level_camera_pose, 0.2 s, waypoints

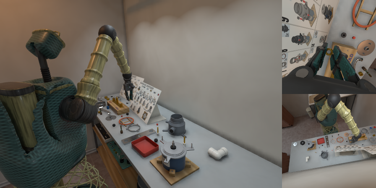R -147 526 1461, 0 100 1, -89 1 -45, 20. Base. Camera 667, -2 32 95, 100 7 0
R463631615500600501411501455020 B500500500

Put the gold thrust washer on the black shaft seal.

R468631603500600500408500460010
